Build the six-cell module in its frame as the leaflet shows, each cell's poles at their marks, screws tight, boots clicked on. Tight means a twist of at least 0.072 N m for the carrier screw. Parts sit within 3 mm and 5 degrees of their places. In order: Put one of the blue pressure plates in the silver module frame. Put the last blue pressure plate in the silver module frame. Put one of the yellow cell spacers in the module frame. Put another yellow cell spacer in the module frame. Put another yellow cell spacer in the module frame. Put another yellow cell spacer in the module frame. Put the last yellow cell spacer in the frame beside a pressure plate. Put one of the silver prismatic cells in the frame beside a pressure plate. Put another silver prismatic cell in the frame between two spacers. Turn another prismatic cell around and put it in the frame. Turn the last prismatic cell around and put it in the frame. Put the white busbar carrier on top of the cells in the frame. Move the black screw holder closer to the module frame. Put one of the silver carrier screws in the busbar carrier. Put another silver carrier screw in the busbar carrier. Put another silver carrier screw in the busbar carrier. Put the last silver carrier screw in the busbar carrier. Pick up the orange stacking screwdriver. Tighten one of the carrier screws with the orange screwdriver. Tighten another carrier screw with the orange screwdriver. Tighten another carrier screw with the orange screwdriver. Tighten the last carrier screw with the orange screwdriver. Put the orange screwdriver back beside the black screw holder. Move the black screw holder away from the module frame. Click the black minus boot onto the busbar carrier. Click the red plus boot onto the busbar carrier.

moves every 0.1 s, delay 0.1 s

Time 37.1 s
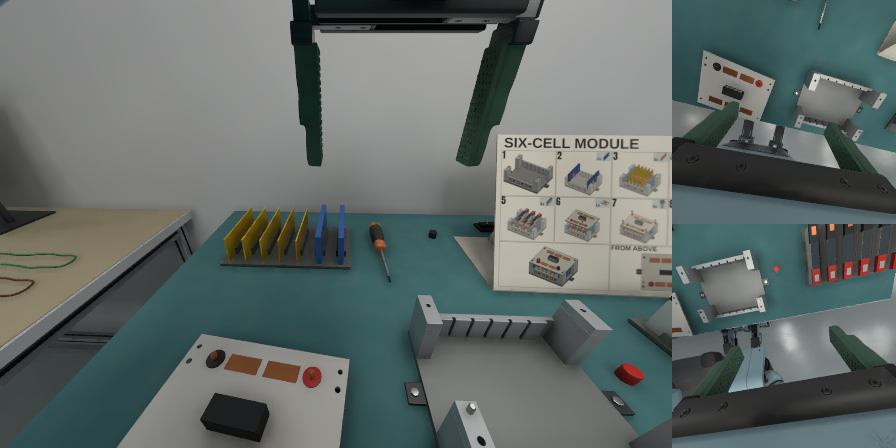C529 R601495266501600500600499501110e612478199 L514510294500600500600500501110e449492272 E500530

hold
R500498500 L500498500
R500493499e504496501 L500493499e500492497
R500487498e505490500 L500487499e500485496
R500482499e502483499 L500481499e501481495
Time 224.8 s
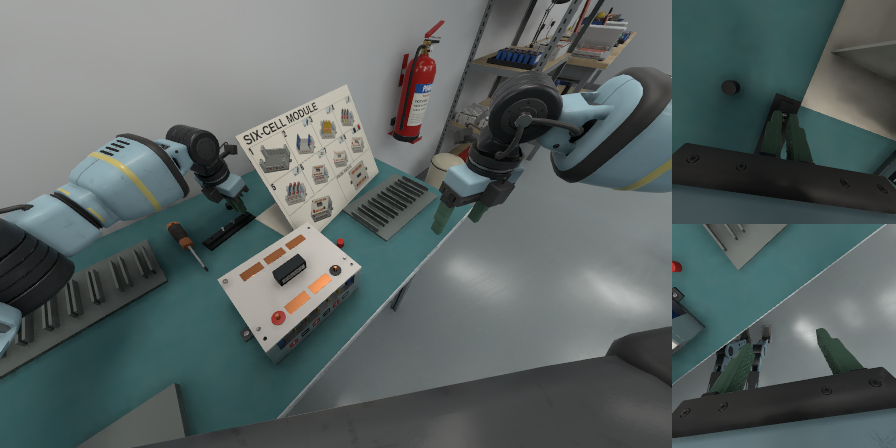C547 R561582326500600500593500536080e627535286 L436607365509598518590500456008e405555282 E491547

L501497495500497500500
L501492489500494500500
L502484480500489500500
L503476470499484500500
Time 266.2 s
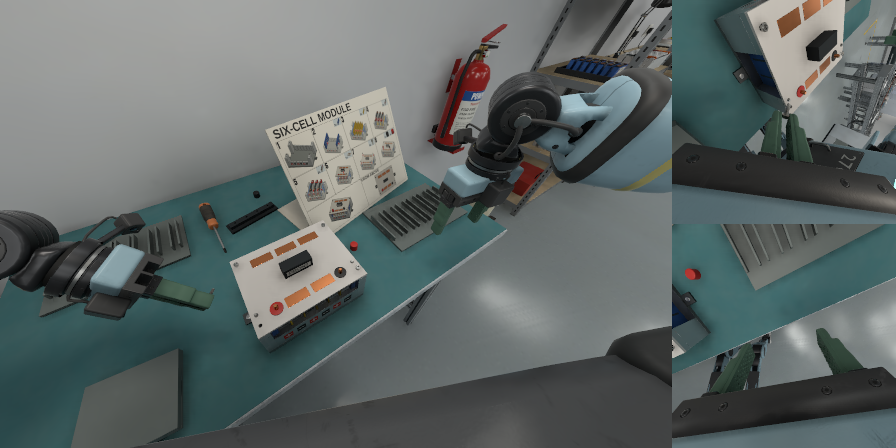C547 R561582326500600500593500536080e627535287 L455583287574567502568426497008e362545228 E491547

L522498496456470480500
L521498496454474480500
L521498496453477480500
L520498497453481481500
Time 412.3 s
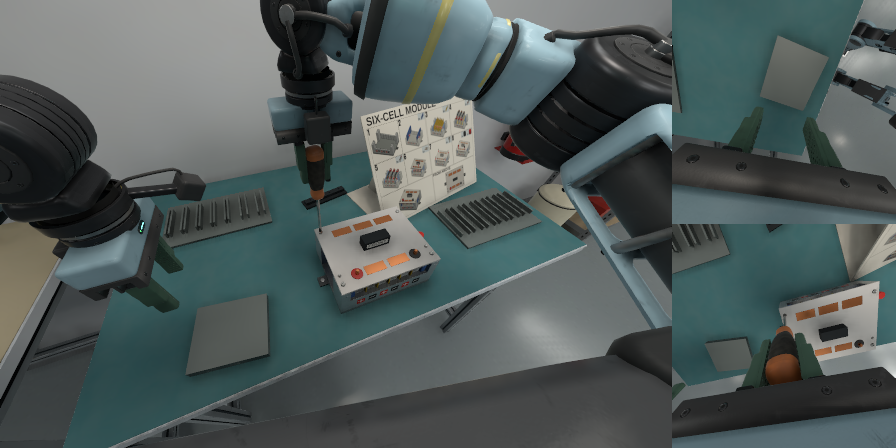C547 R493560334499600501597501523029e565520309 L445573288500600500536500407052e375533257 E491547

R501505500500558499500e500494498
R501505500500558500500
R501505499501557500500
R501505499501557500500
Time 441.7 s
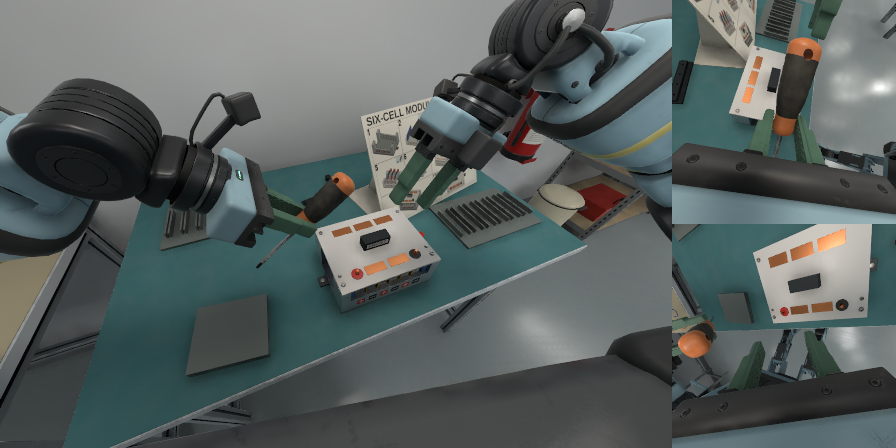C547 R532558315462592487585540533052e615544297 L493557306567569527537500407026e385542269 E491547

R554521506507500480500e520492483
R550519506506500481500e520488482
R546516505505500483500e518488482
R533512503504500487500e514492486
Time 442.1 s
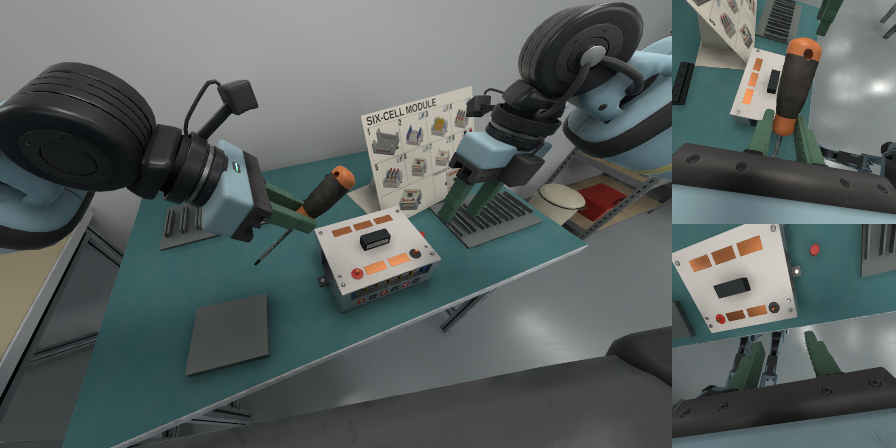C547 R555567317490599496593511535052e625540289 L493555306567569527537500407026e386541270 E491547

R520508501503500492500e507495492
R509504501
R503500501
hold
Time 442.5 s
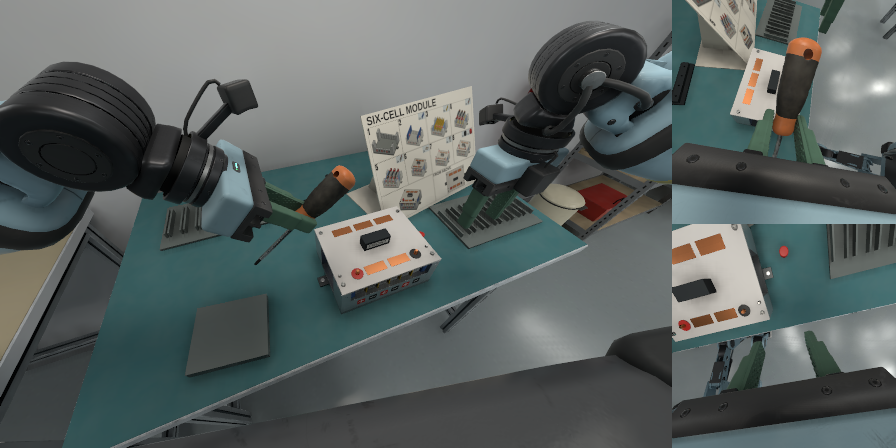C547 R563570318499600500593501536052e629538285 L493555306567569527537500407026e386541269 E491547

hold
B500500499
B504497493
B510493482
B517489468
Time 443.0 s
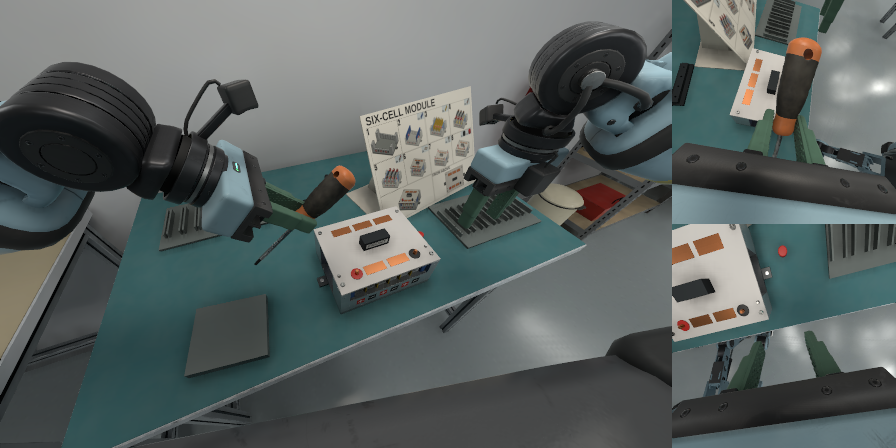C546 R563569318500600500593500536052e629538285 L493555306567569527537500407026e386541270 E491547

B523484455
B527480445
B531476437
R501500500 B535474431
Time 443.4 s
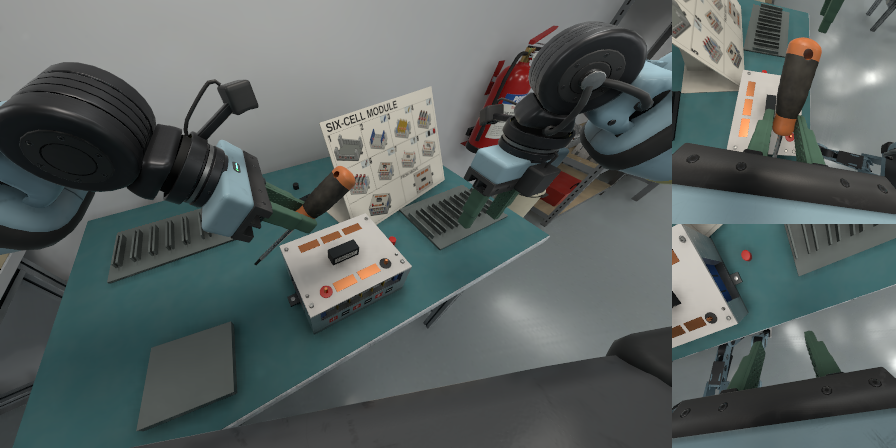C547 R563570318500600500593500536052e629538284 L493555306567569527537500407026e386541270 E491547

B536473428
B537472426
R500500499 B536472427
B534474431
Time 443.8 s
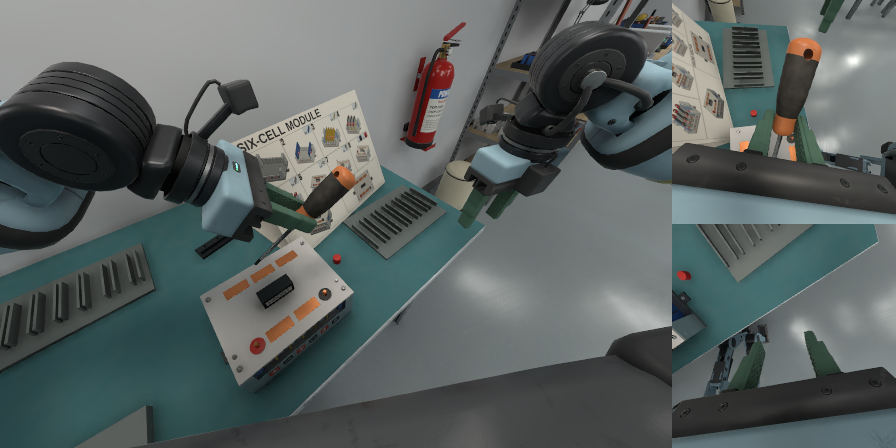C547 R563570318499600500593500536052e629538284 L493555306567569527537499407026e386541269 E491547

B530477439
R499499499500500499500 B526481448
R499499498 B521485457
B515489469
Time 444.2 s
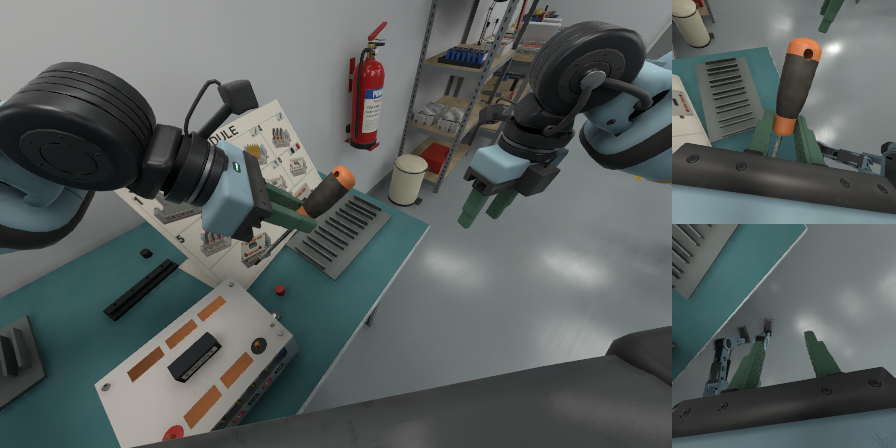C547 R563570318500600500593500536052e628538284 L493555306567570526537499407026e386541269 E491547

B509494483
L499499498501500500500
hold
hold
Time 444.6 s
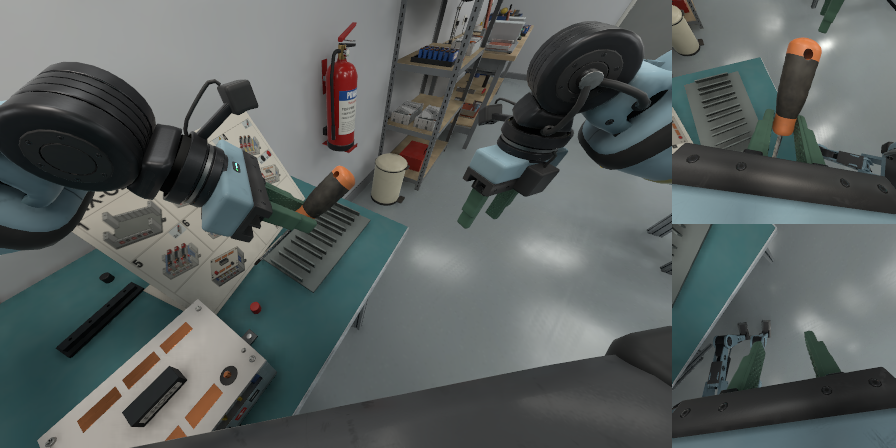C547 R563570318500600500593500536052e628538284 L493555306567570527537500407026e385541269 E491547

hold
hold
hold
hold
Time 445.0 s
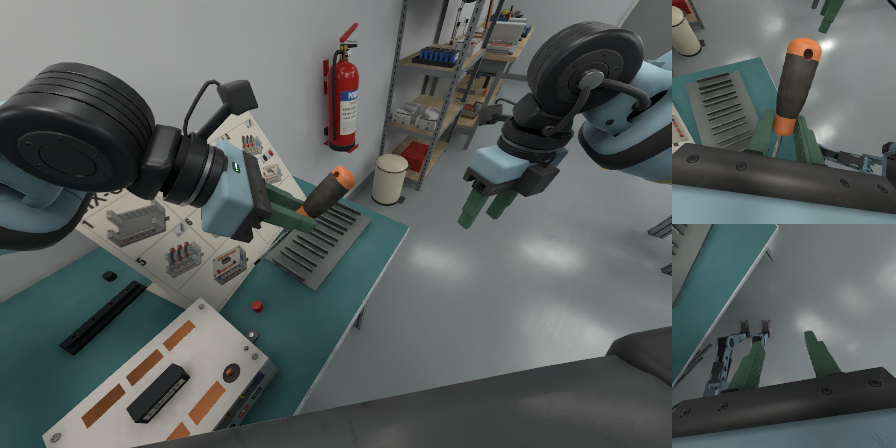C547 R563570318500600500593500536052e628538285 L493555306567569527537500407026e386541269 E491547

L493499497498498500500
L485498493495496501500
L472497487491492501500
L459496482488488502500
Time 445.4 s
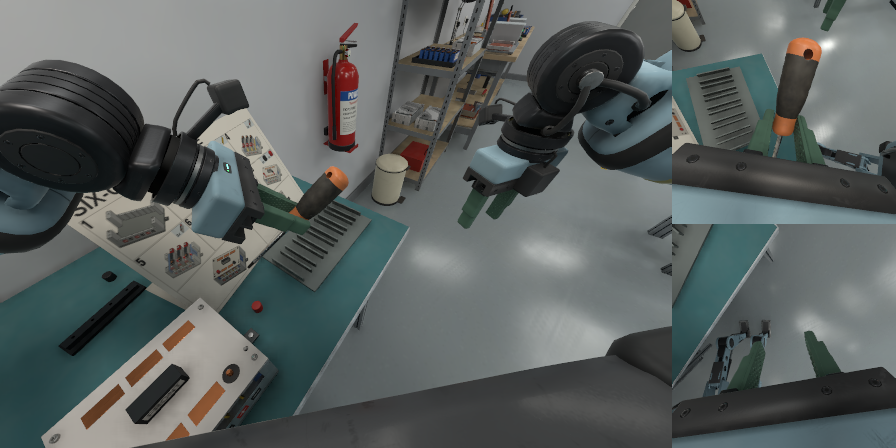C547 R563570318500600500593500536052e629538285 L490555305566571527540497408026e384541267 E491547

L448495478485484502500
L442494475483482503500e468491454
L440494474482481503500e471490450
L440494474483480504500e474493448
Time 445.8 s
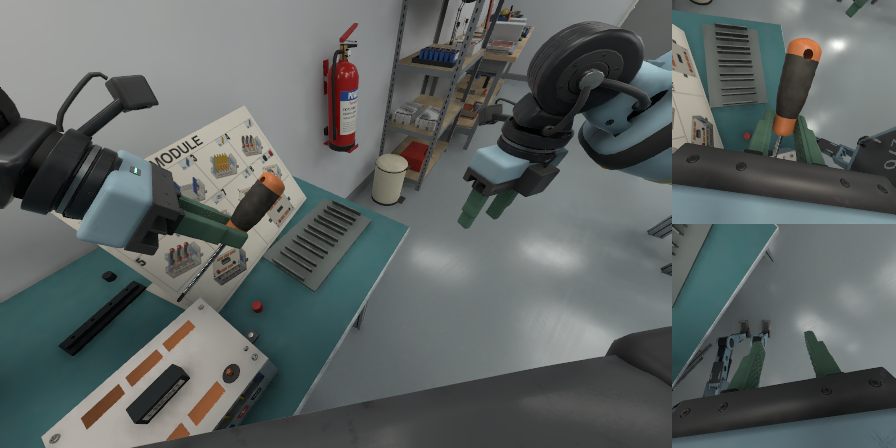C547 R563570318500600500593500536052e629538285 L468553295558578525560480423026e371538251 E491547

L439494473484480504500
L439494473484479504500
L440494474485479504500
L440494474486479505500
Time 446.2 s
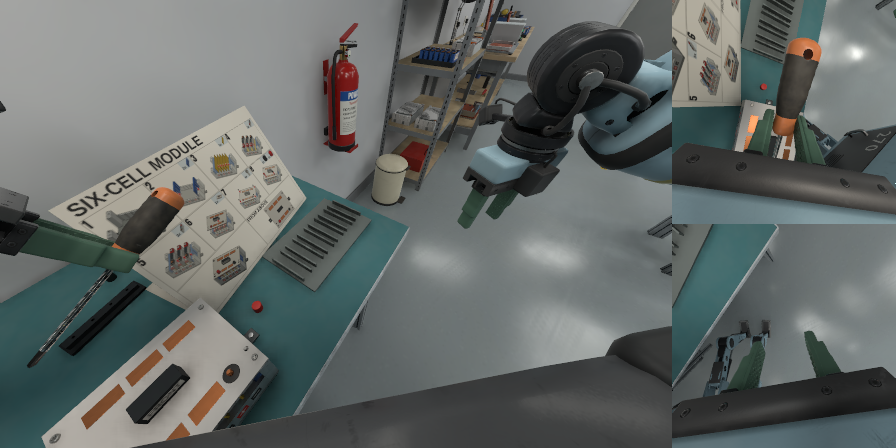C547 R563570318500600500593500536052e629538285 L442551284547586521581468451026e362536228 E491547

L442498477487478505500
L444504482487477505500
L447514490487476505500
L449525497488474506500
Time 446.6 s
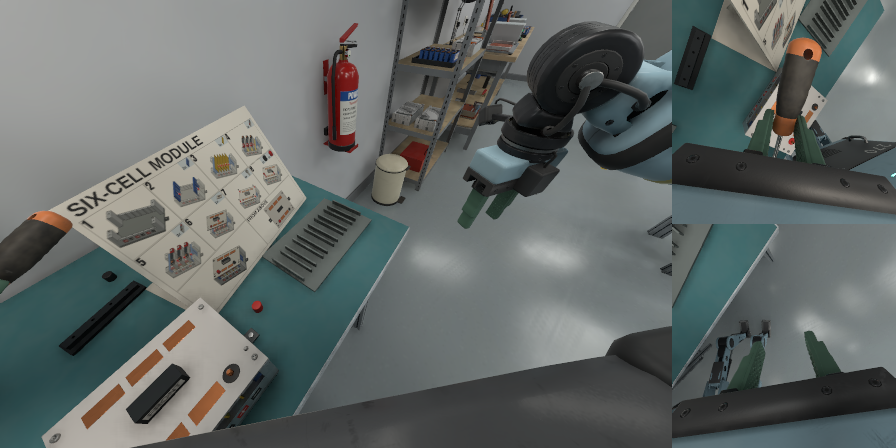C547 R563570318500600500593500536052e629538285 L416550274535592517594467488026e359538209 E491547

L449534502488472507500
L448540505488469508500
L447542506490468509500
L447543507491468510500
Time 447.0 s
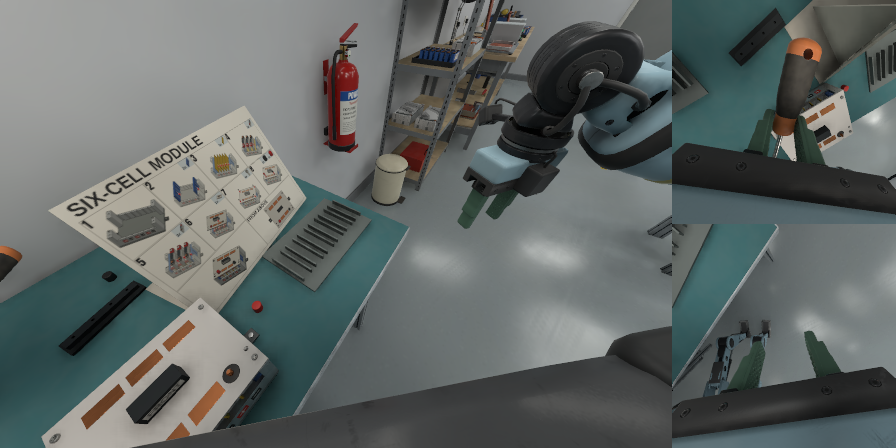C547 R563570318500600500593500536052e629538285 L394563274520597512592477533026e360540200 E491547

L448542507493468510500
L450541506494469510500
L458539505496474509500
L468538504498480507500
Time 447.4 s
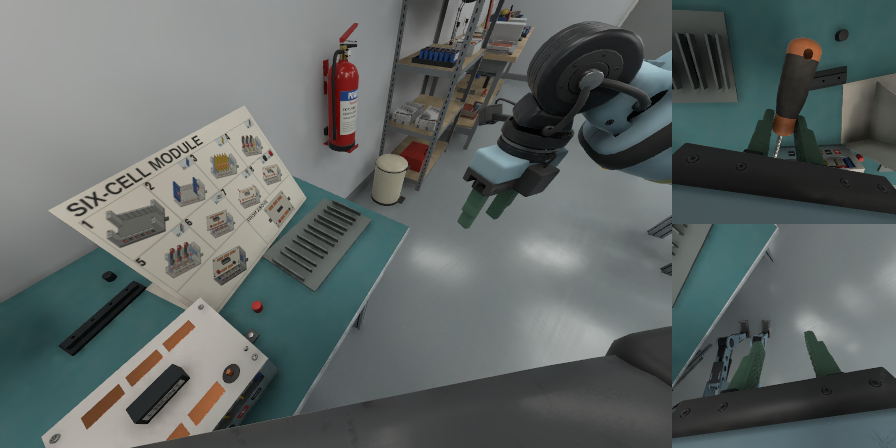C547 R563570318500600500593500536052e629538285 L372582276503600506567494574026e360541198 E491547

L481538502499488505500
L491538501500495503500
L497537500500498501500
L499534500
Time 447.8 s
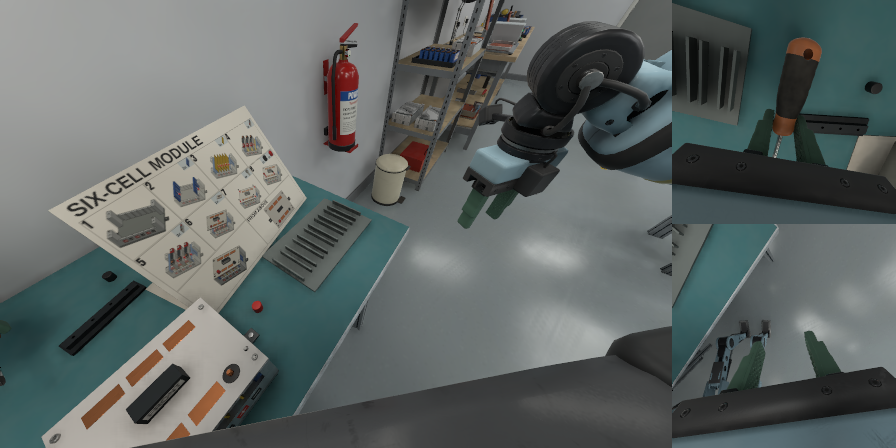C547 R563570318500600500593500536052e629538285 L363598278495600503552500586026e360542199 E491547

L500532500
L500530500
L500522499
L500514499
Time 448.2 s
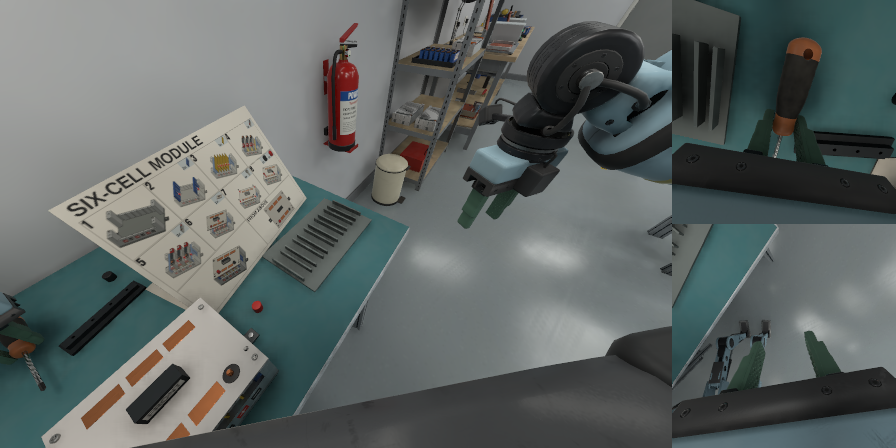C547 R563570318500600500593500536052e629538285 L362613278495600503551500586026e360543200 E491547

L501506500
hold
L500501500
hold
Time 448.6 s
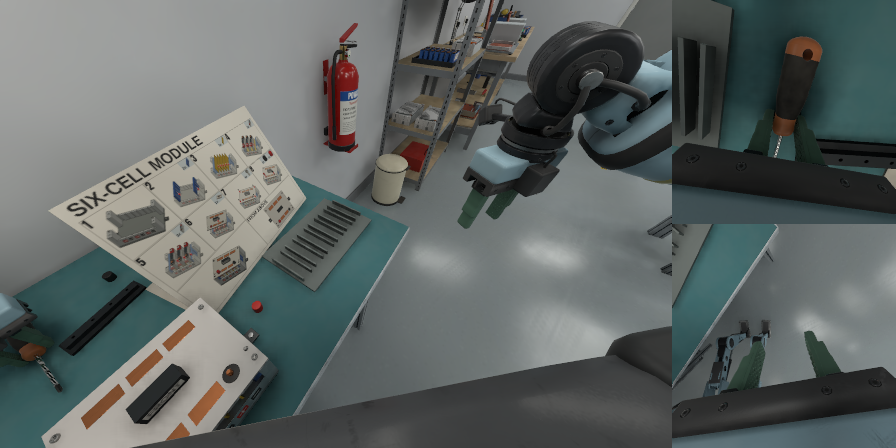C547 R563570318500600500593500536052e629538285 L362616278495600503551500586026e360544201 E491547

L500501500500500500518
hold
hold
hold
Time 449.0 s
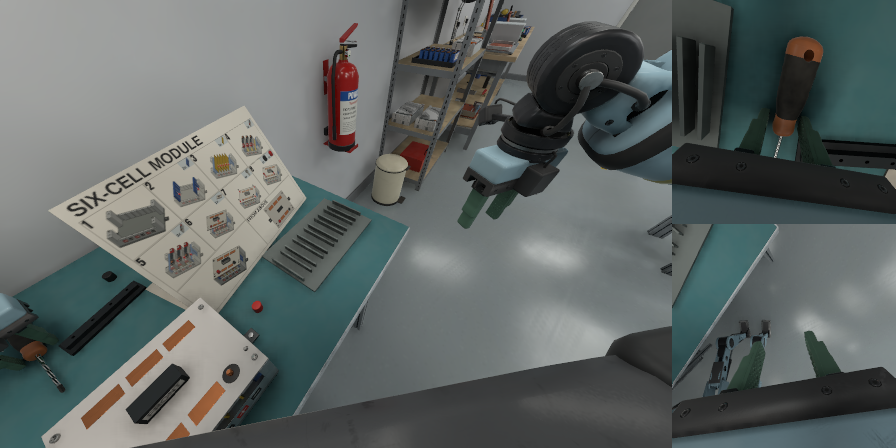C547 R563570318500600500593500536052e629538285 L363617278495600503551500586044e360544201 E491547

L500498500
L500493500
L500486500
L500478500500501500500
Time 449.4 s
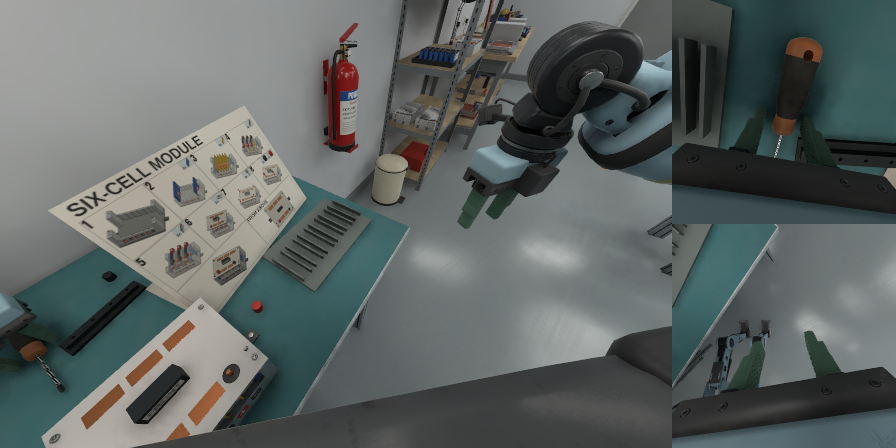C547 R563570318500600500593500536052e629538285 L363615278495600503551500586044e360544200 E491547

L501474501501504499500
L505482503502512499500
L509492505503522499492
L513499508506534498500
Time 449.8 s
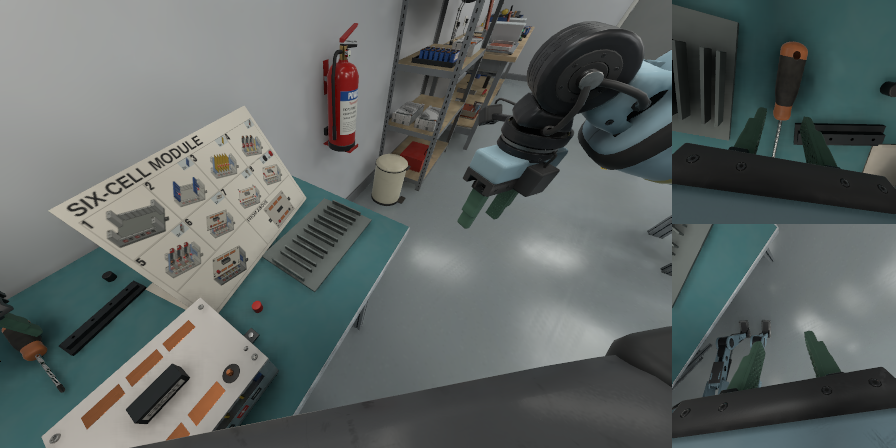C547 R563570318500600500593500536052e629538285 L363606278496600505558498581044e360542199 E491547

L518502510509545498500
L521502511512551500500
L521502512513553503500
L519502511513548504500
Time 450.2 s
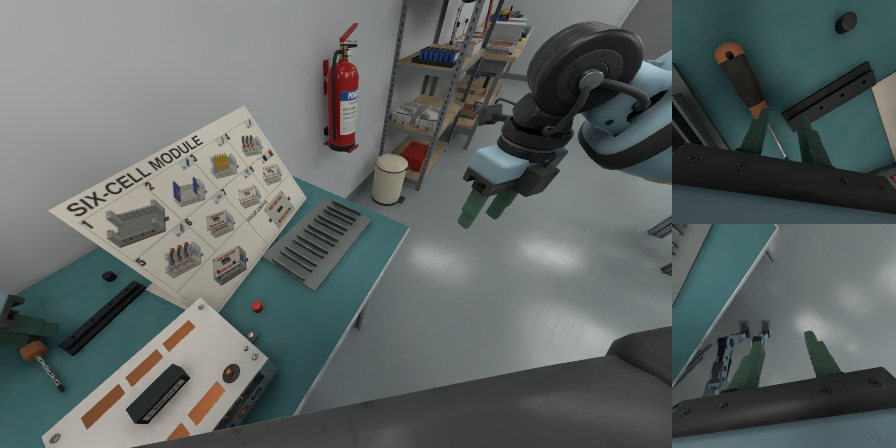C547 R563570318500600500593500536052e629538285 L371606282504598518595490530036e360541196 E491547

L517502509512541504500
L512501506509528504500
L507500503506517503500
L503500502503508501500
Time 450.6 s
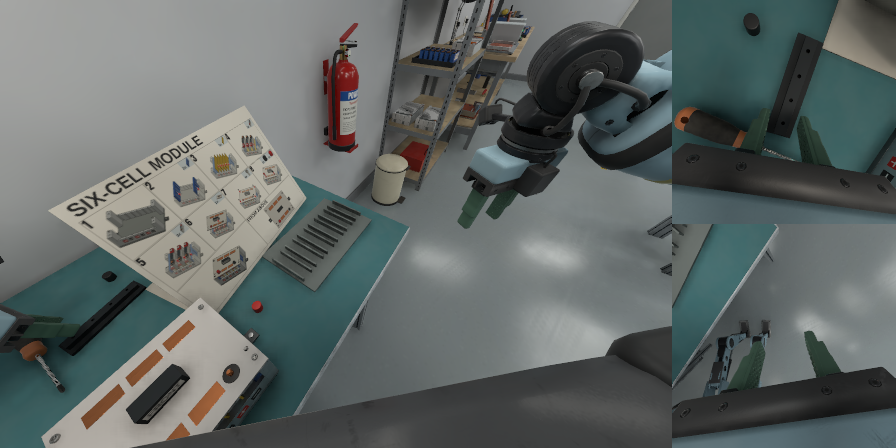C547 R563570318500600500593500536052e629538285 L378607286512595530595498469036e360540195 E491547

L501500501501502500500
hold
hold
L500507500
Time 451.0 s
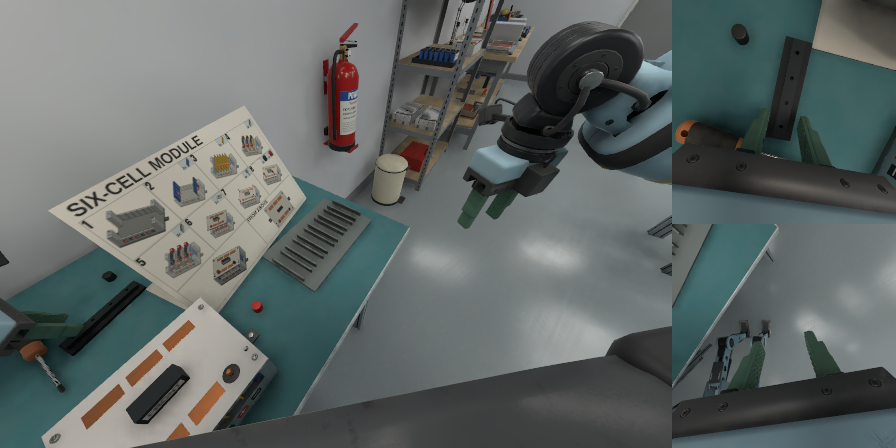C547 R563570318500600500593500536052e629538285 L379607287513594532593500462036e360540194 E491547

L501514500
L501516500
L501515500
L501509501
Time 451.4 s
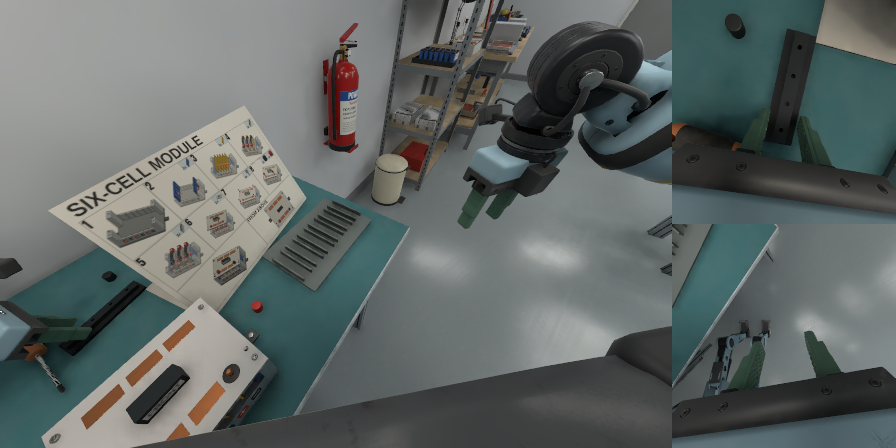C547 R563570318500600500593500536052e629538285 L379613287513594532593500462036e360541195 E491547

L500503501
hold
L500500499500500501464
hold
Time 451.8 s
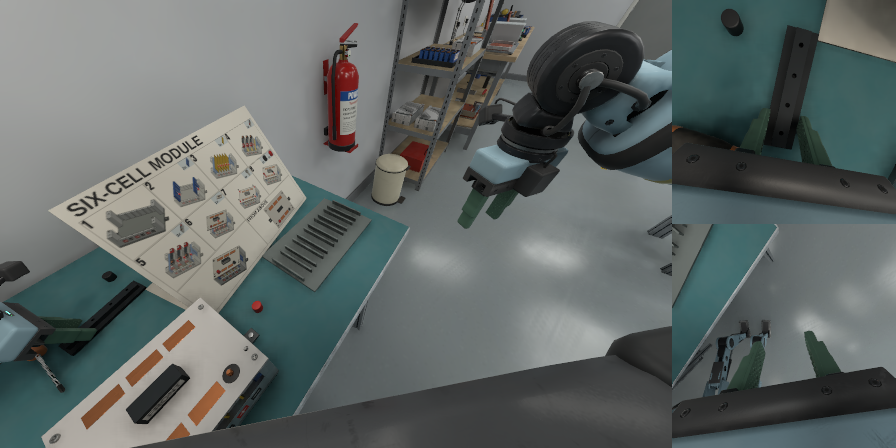C547 R563570318500600500593500536052e629538285 L379614287513594532593500462034e360542196 E491547

L500500500
hold
L500499500
L498495500
L497489500
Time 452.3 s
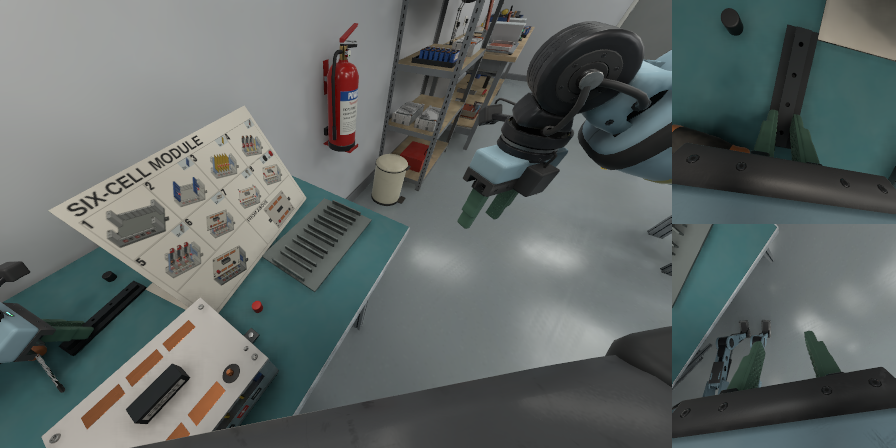C547 R563570318500600500593500536052e629538285 L379614287512594532593500462017e360541196 E491547

L496483501
L496480500
L496482500
L497486500e500501496
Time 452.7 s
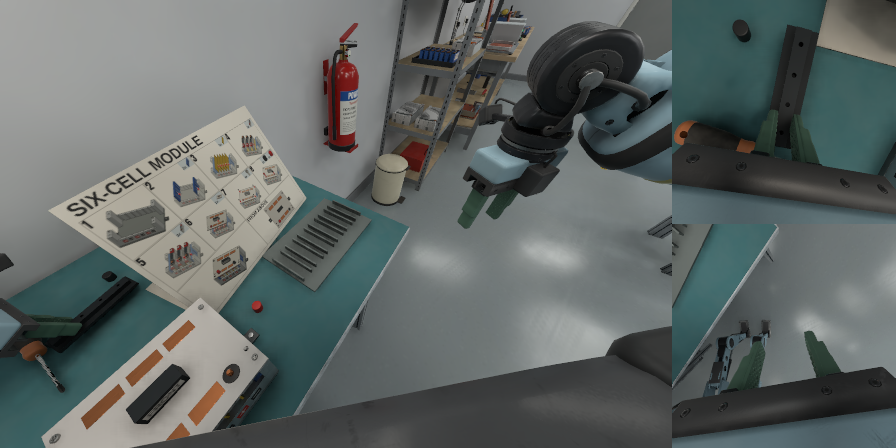C547 R563570318500600500593500536052e629538285 L378608287512594531593500462017e360540195 E491547

L498492500
L499497500
hold
hold
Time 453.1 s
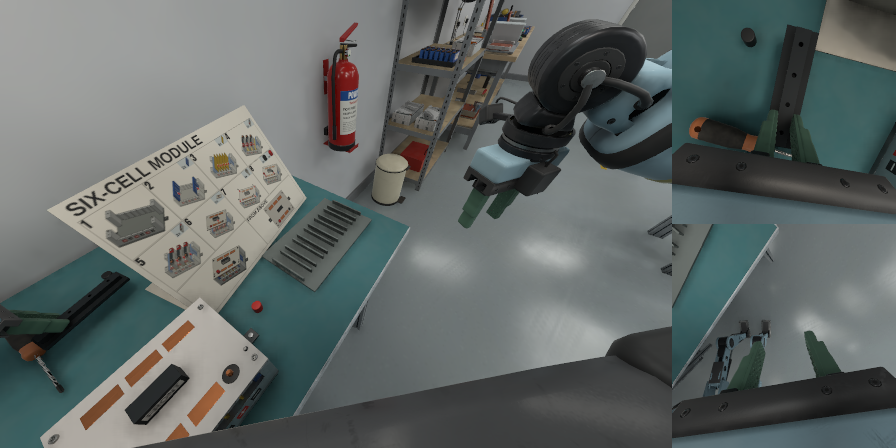C547 R563569318500600500593500536052e629538285 L377604287512594531593500462017e361540193 E491547

L497500507
L492500515501501499500
L486500526500502499500
L480500537500503500500
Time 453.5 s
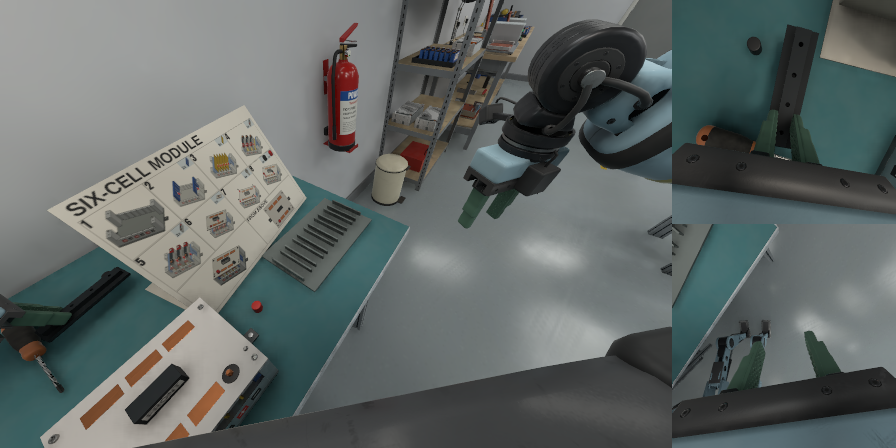C547 R563569318500600500593500536052e629538285 L374604291514594531592500461017e360541196 E491547

L476500545501504501500
L476500548501504501500e501512547
L483500549500503500500e505511550
L493500548500503501500
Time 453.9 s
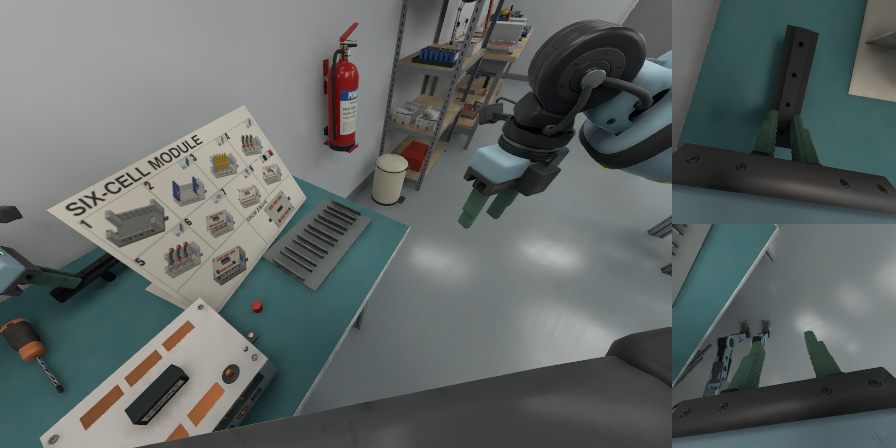C547 R563569318500600500593500536052e629538285 L364604311515594530590499456017e360547214 E491547

L507504548501503501500
L518504548501502501500
L525504549501502500500
L528504549501502500500
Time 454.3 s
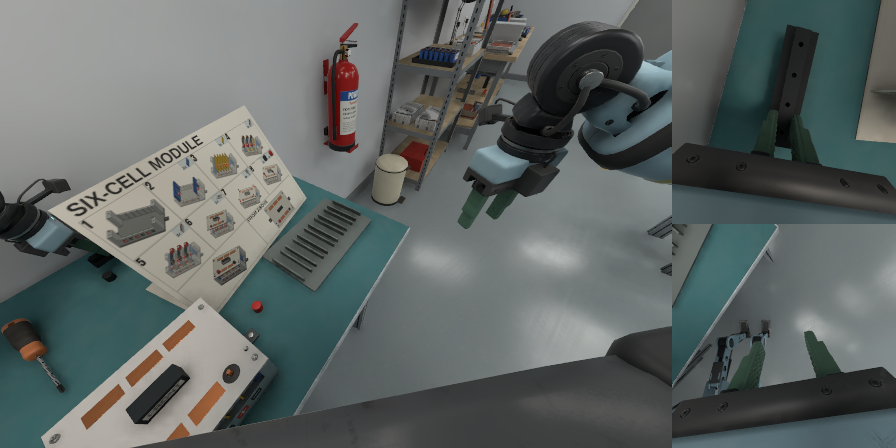C547 R563570318500600500593500536052e629538285 L369606332516594529588499453017e364553236 E491547

L528504548501502500500
L527504546501502501500e530501547
L524503541501502501500e531499542
L520503535e530499536
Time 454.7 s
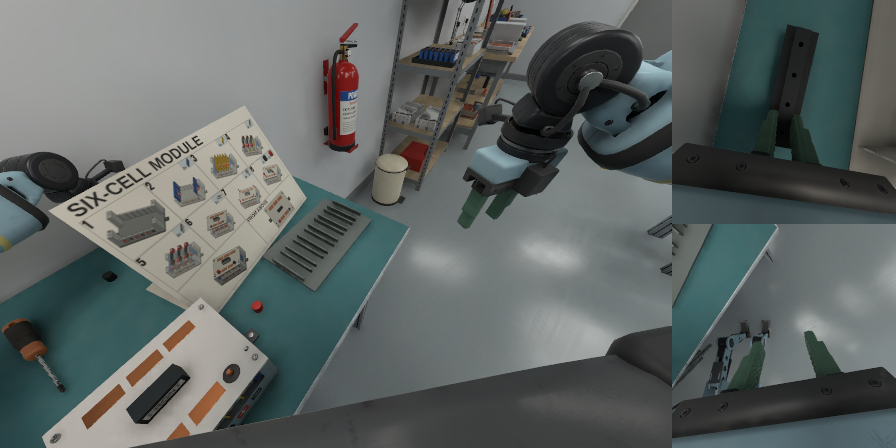C547 R563570318500600500593500536052e629538285 L380608353517594529586500450017e376556257 E491547

L513509522501501500500
L507513511
L502514504
L500509501500500500500
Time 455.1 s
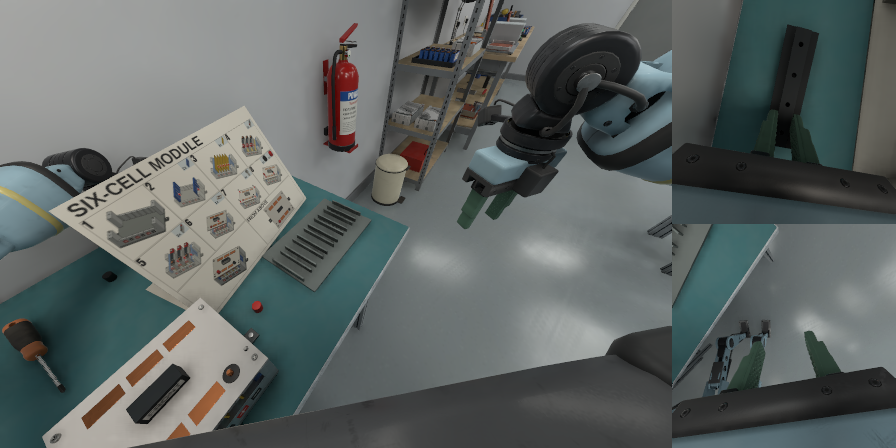C547 R563570318500600500593500536052e629538285 L386613361518594529586500448017e386557268 E491547

L500504500
hold
hold
L500503500500500500516
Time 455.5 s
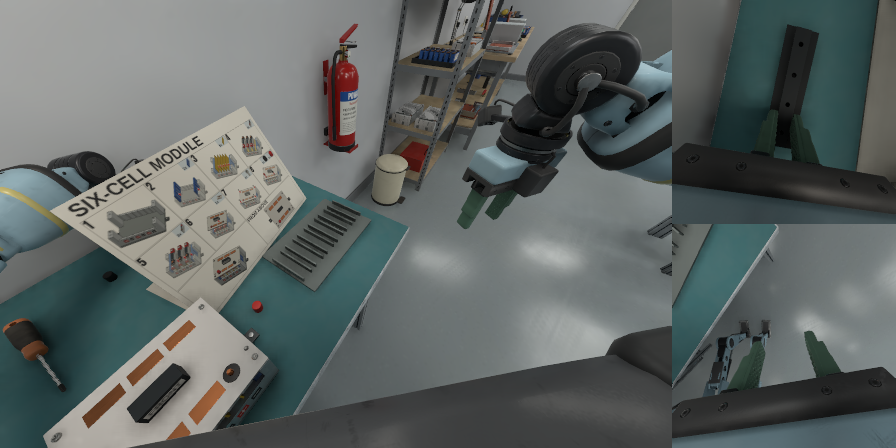C547 R563570318500600500593500536052e629538285 L385614361518594529586500449017e387558269 E491547

hold
L500502500
hold
L500501500
L500495500
L500489499499500500507
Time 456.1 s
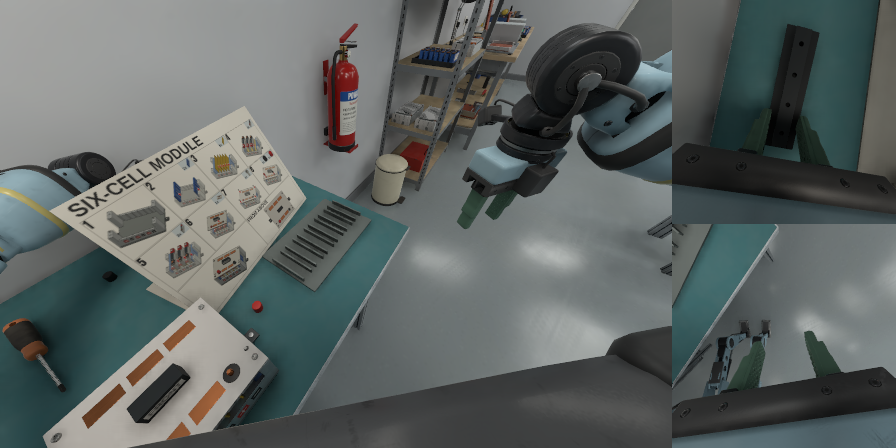C547 R563570318500600500593500536052e629538285 L385614361518594529586500448033e387557269 E491547

L497486495
L494487489499499501500
L487491478498496501500
L481496466497495501500
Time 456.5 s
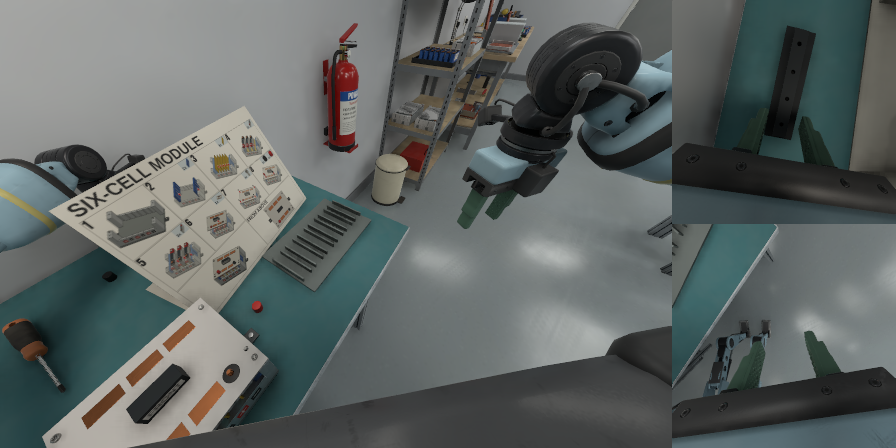C547 R563570318500600500593500536052e629538285 L384609359517594528586500449040e384556266 E491547

L476499458496494502500
L476498455495493502500e472492463
L481499456492493503500
L486499457490492503500
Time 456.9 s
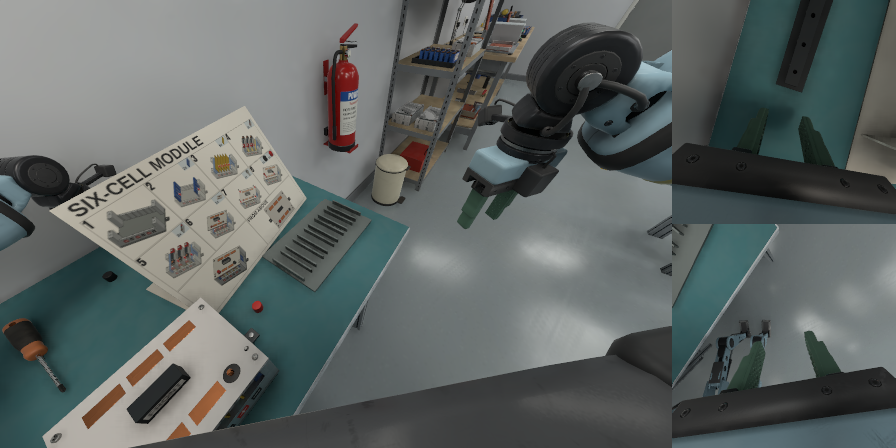C547 R563570318500600500593500536052e629538285 L373608339510597523591500459040e370552248 E491547

L491500457487490504500
L494501458485489505500
L497501468488492504500
L498500479492495503500
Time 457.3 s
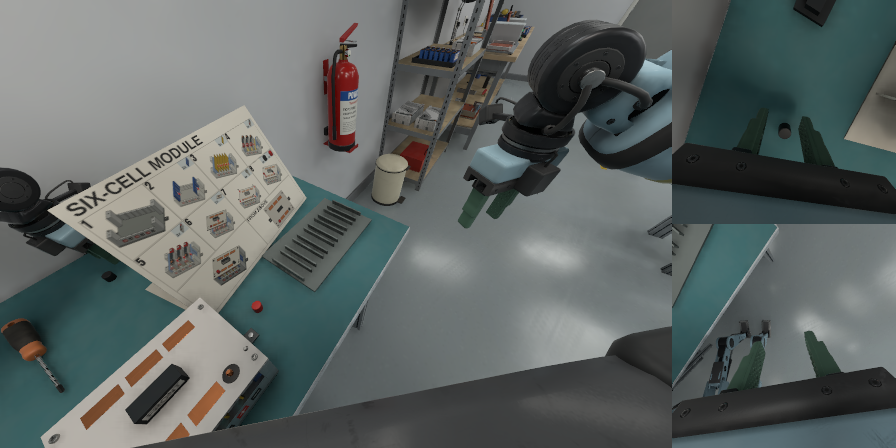C547 R563569318500600500593500536052e629538285 L370608323503600508596499471040e366551241 E491547

L500500490495497501500
L500500497498499500500
hold
hold
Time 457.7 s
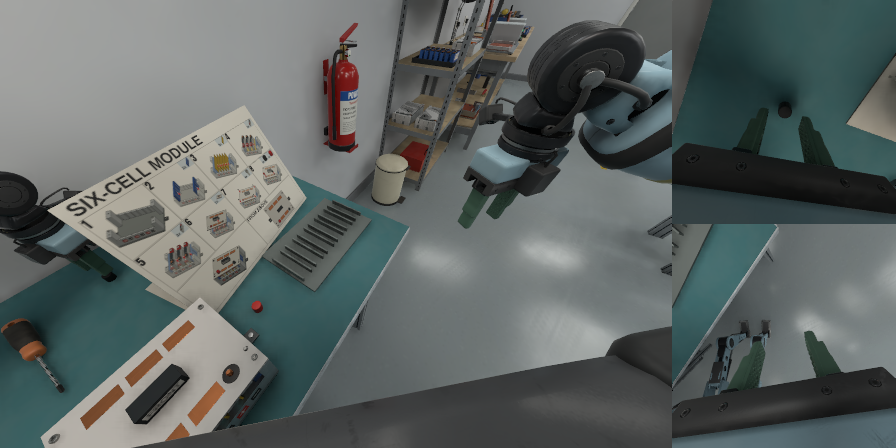C547 R563570318500600500593500536052e629538285 L370608317500600500597500476040e366551239 E491547

L501508500
L501516500
L501519500
L501518500
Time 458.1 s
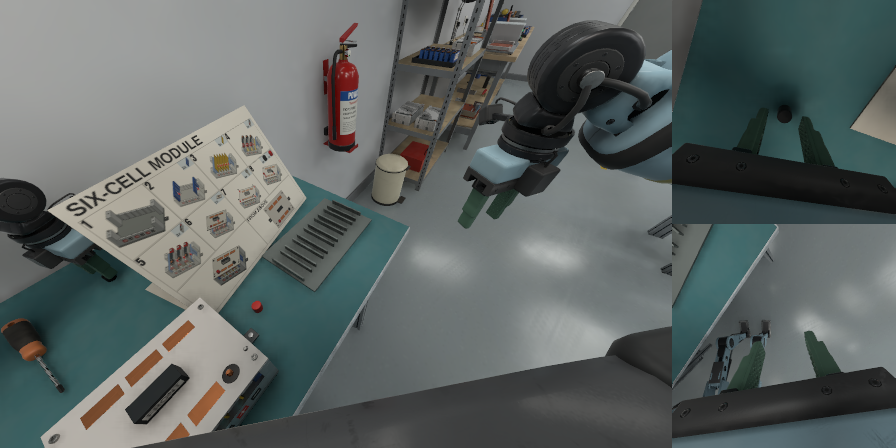C547 R563570318500600500593500536052e629538285 L370612317500600500597500476040e366552240 E491547

L500511500500500501500
hold
hold
L500500500500500500460
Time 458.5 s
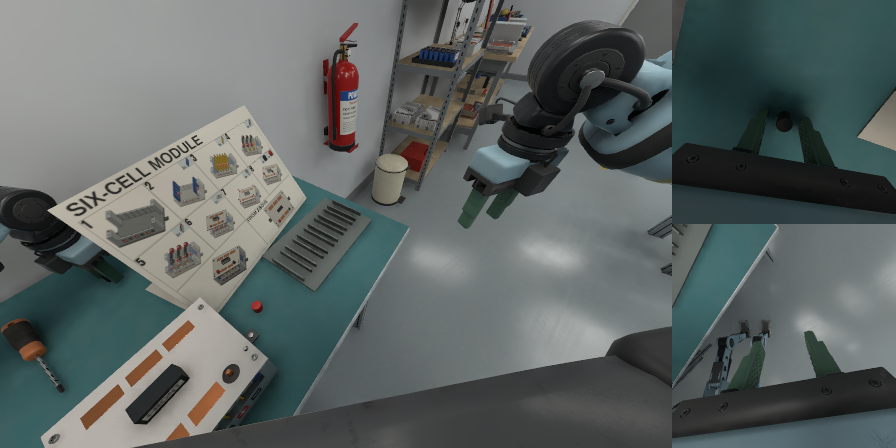C547 R563569318500600500593500536052e629538285 L370616317499600500597500476040e366553240 E491547

hold
hold
hold
L500499500
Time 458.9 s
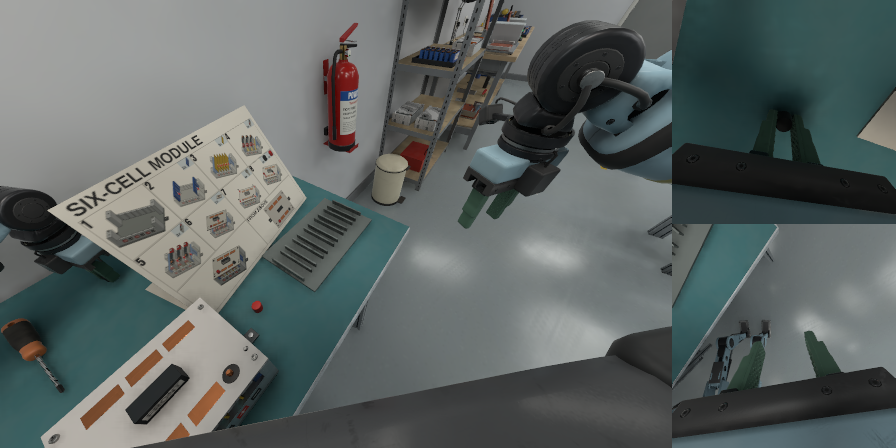C547 R563569318500600500593500536052e629538285 L370616317500600500597500476019e366553240 E491547

L500494500
L500487500
L500481497500502500500
L500476493500503500500e496488493
